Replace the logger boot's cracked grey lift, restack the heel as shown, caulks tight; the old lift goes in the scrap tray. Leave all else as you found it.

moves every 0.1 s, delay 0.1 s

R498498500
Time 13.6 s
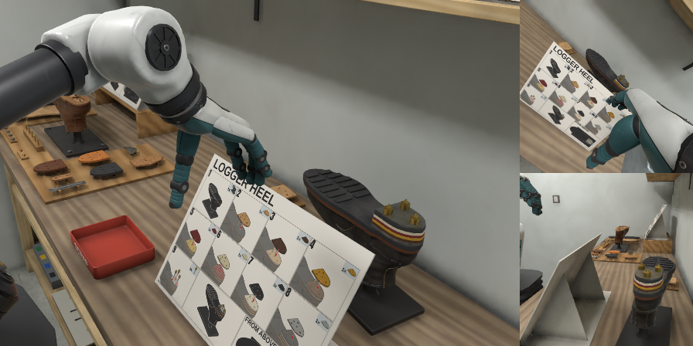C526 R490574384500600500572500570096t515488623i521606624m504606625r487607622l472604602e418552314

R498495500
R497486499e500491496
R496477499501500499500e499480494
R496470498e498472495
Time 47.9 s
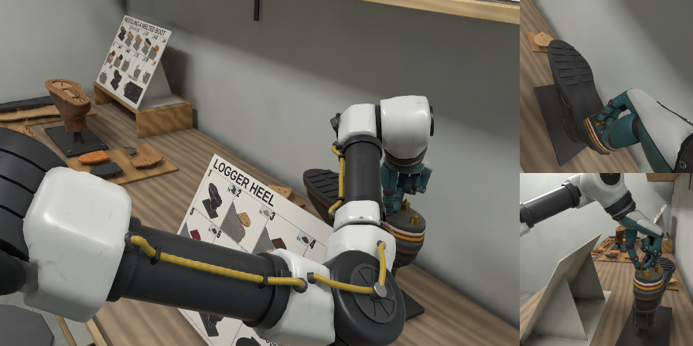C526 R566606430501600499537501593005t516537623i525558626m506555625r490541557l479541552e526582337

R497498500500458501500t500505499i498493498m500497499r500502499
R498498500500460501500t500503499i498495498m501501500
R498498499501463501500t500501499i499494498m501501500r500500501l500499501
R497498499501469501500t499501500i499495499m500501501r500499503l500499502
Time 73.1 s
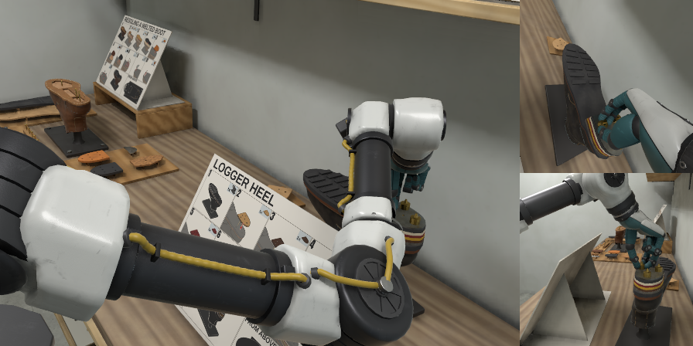C526 R566607430500600499529500596007t516536623i524558625m506559624r490541557l479540552e527580337

R500498499500460500500
R500498499501463500500
R499498499501469500500
R498498499500482501500
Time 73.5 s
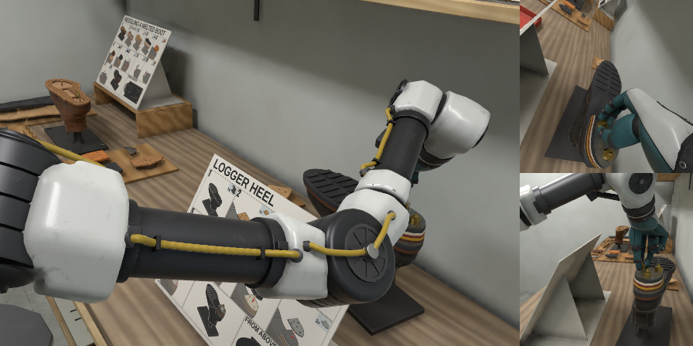C526 R566606430500600500466500594009t517535624i524559626m506559624r490543556l478542551e524576351

hold
hold
R499498498500513499500m500496499
R499498498500526499500t500504499i499497499m500498500
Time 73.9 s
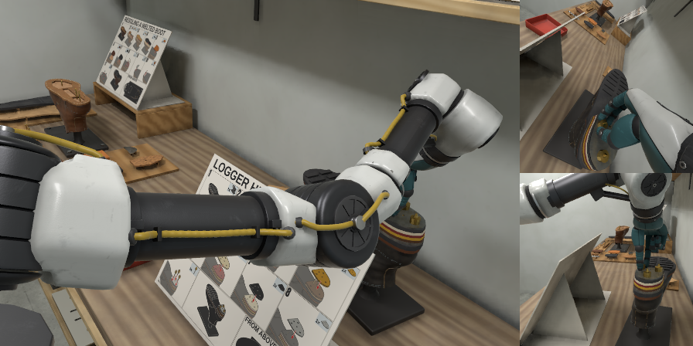C526 R566606430500600500452500587009t517534624i524559626m506558624r490543556l478542551e522572358

R499498497500537500500t500499500i500501500m500501500
R499498498500541501500t500497500i500503500m500502499
R499498499501544500500t500496500i500504500m500504499
R498498500501544500500
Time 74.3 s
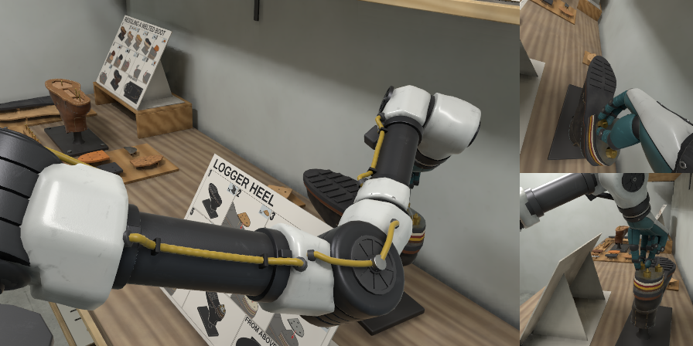C526 R566606430500600499494501600013t516533624i525561626m506561625r490543556l478542551e527578342

R497498500501544500500m500501500
R498498500500548500500i500503500r500499501l500499501
R498498500500551500500i500502500m500501501r500500503l501497503
R498498501500552500500t499499500i499501499r500499504l500498505
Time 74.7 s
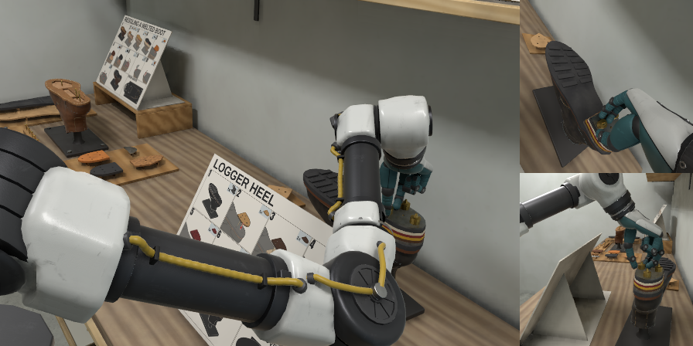C526 R566606430500600500555500584018t516530624i524564626m506563624r490543556l478541551e525585339

R498499500499553500500m501502501r500497504
R498499500499553500500r500498506
R498499500499552500500l501500502
R498499499499552500500l501500502
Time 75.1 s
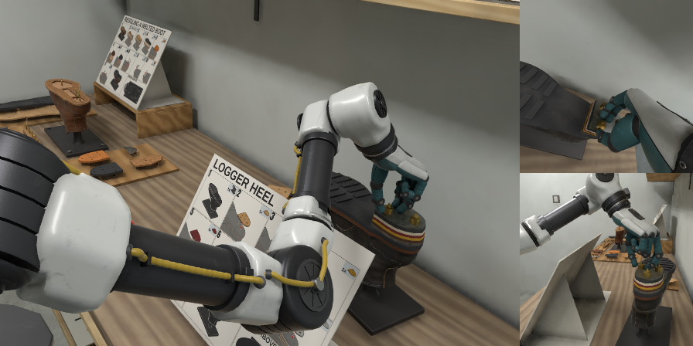C526 R566606430499600501597500525020t515529624i523565625m506564625r490540562l478539556e510593358

R498499499498550500500i500499500r500500502
R497498499498544500500l500500502
R497498499499536500500
R497498499499521500500
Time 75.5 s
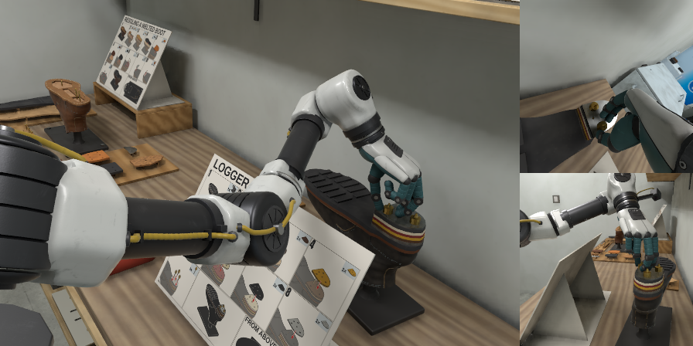C526 R566606430500600501590501457021t515529624i523565625m507565625r490540565l479539558e499583377

hold
R498498498500501500500
hold
hold
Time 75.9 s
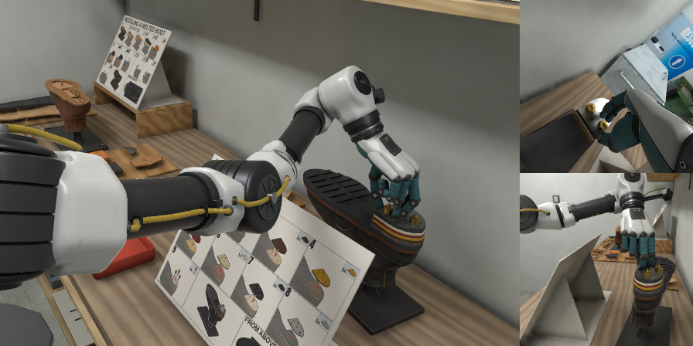C526 R566606430500600500581500441021t515529624i523564625m507565625r490540566l478539559e497577382

R498498499500499500500t500504500i500496500m500495500
R498498499500498500500
R498498498500498500500t500504500i500496500m500495500
R499498498500497500500t500499500i500496500m500496500
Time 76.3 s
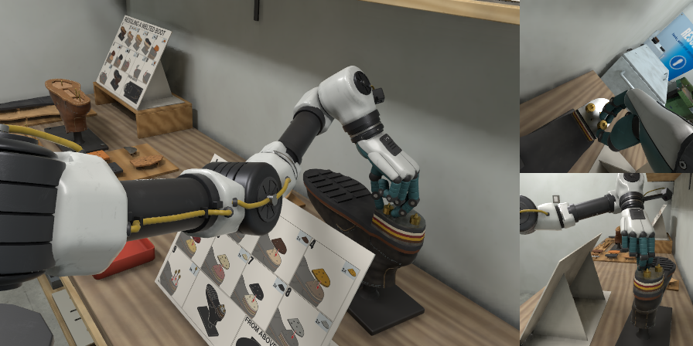C526 R566606431500600500582500442015t515531624i523562625m507561625r490540566l479539559e498577382

R499498498500495500500t500501500i500501500m500499500
R499498498500492500500t500507498i500499499m500498498r500500499
R498498499500481500500t501513497i499497499m499497498r500500497l501500497
R499498499500469500500t501513496i499495498m499495497
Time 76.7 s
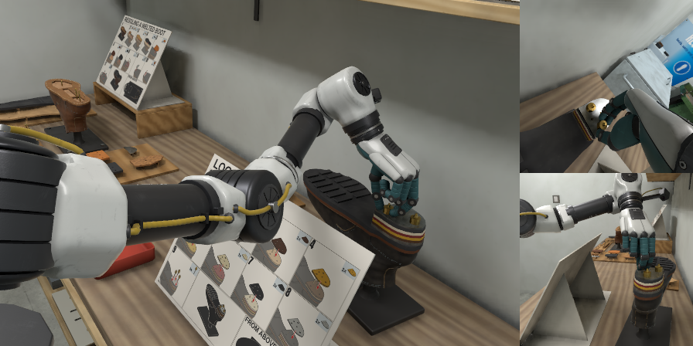C526 R566606430500600500586500448013t515531624i523560625m507559625r490540566l479539559e498580380

R499498498501456500500r500500497
R500497497501448500500i499494498m500494498r500500497l501501498
R500497498500444500500t500511497l501501498
R500497499500441500500t499511497m500496499r500500497l500500498
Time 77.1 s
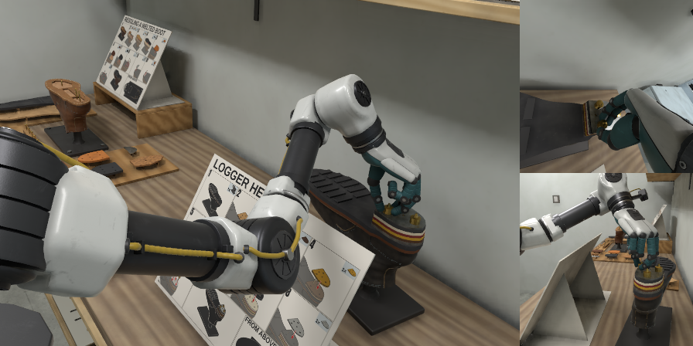C526 R565606430499600500600501501010t516533624i523560625m506557624r490540562l479539556e505592365

R499497499501441500500r500500497l500500498
R498498499501441500500
R498498499501445500500t498511496r500501498l500501498
R499498499501450501500
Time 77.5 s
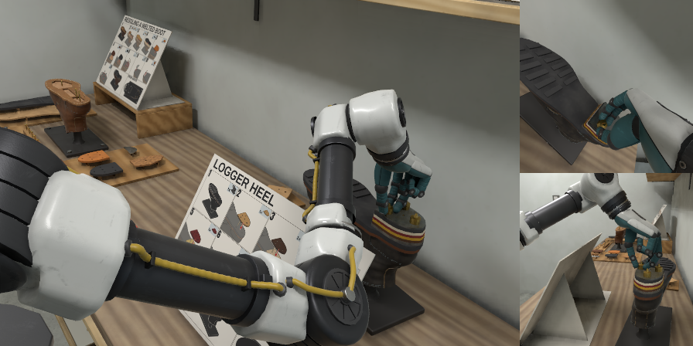C526 R566606430500600499567500574010t517534624i523560625m506557625r490540559l479540553e521588343

R499498499501454501500
R499498499500457501500t498509497i499493498m500495498r499501499l500501499
R499498499500458500500
R499498498501459500500
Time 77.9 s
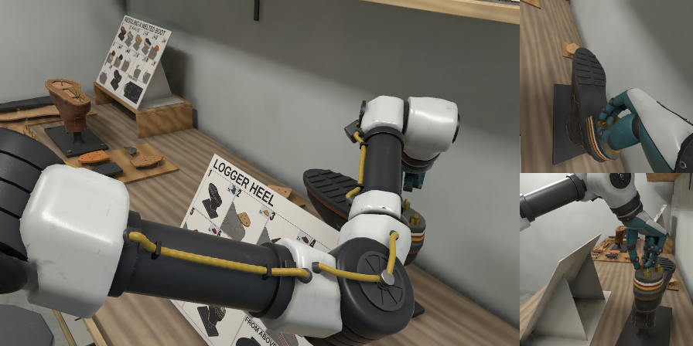C526 R566606430500600499507501600010t516534624i523560625m506558625r490541557l478541552e527579339

R499498498501462501500r500501499
R499497498500469501500
R498497498500482500500
hold
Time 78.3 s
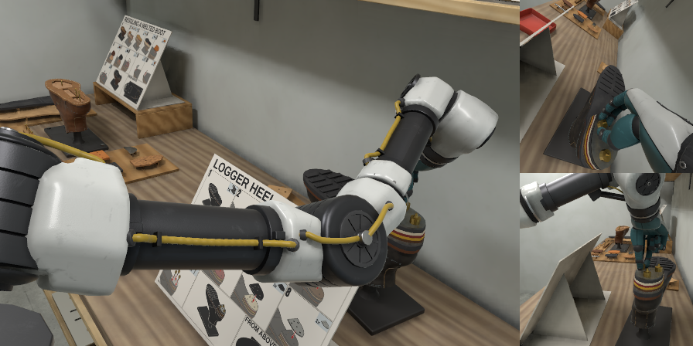C526 R566606430499600500457500590010t516534624i523560625m506558625r490542556l478542551e523573356

R498497497
hold
Rt498509498i499494498r500501500
R499498498500509500500t499504499i500497499m500498499
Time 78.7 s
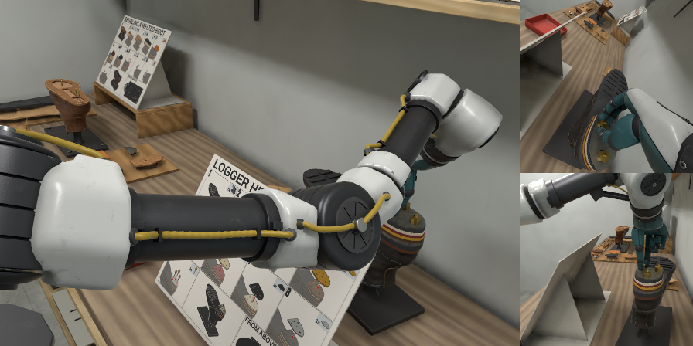C526 R566606430500600500452500587010t515534624i523560625m506558625r490542556l478542551e523572357

R499498498500522500500t500499500i500501500m500501500r500499500
R499498497500533500500t500498500i500503500m500503500r500499500
R499498498500540500500t501497500i499503500m500503500
R498498499500543500500
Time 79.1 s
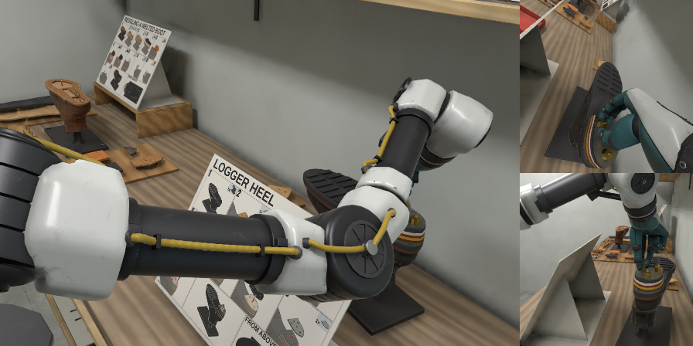C526 R566606430500600500476500597013t515533624i524562625m506561625r490542556l478542551e526577347

R497498500501544500500t500499500
R497498500501544500500
R498498500500546500500
R498499501500550500500
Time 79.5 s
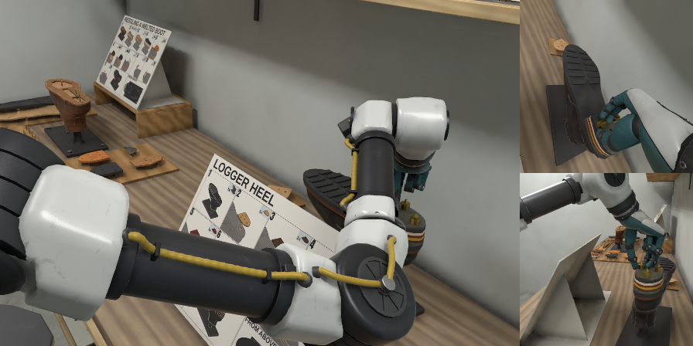C526 R566606430500600500536500593017t515530624i523564625m506562625r490542556l478542551e527581337

R498499501500552500500
R498499500500553500500m500502500r500500501l500499501
R498499500499553500500t500499500i501501500r500498503l501498503
R498499500499553500500l501498503
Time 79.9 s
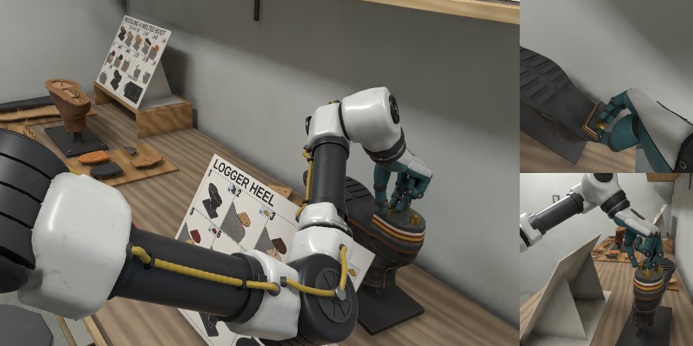C526 R566606430500600501588500547017t515530624i523563625m506562625r490542556l478541551e515592351

R497499500499552500500r500499503
R497498499499551500500l500500502
R497498499499546500500t501501500
R498498499499539500500r500500501
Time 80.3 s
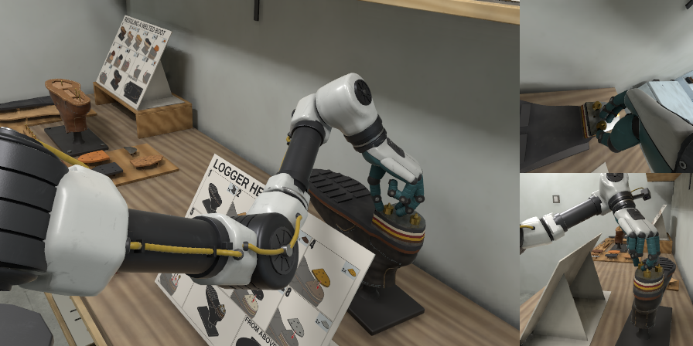C526 R566606430500600501597500476020t514529624i524564625m506564625r490540560l479539554e502588372

R498498499499526500500r500501501l500500501
hold
hold
R498498498
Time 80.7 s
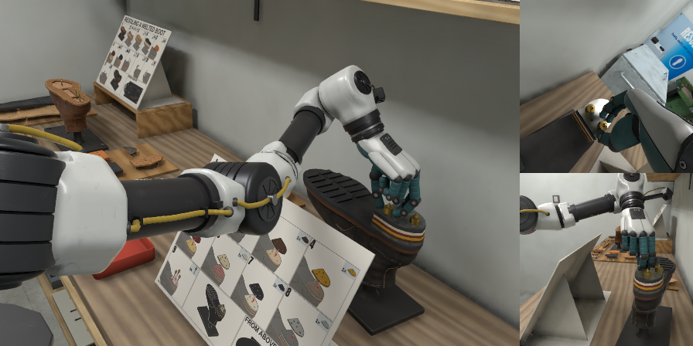C526 R566606431500600501581500441020t515529624i524564625m506564625r490541561l478540556e498577382

hold
Rt500499500i500496500m501495500r500499505l501499504
R498499499500499501500
R498499499500498501500i500496500m500495500
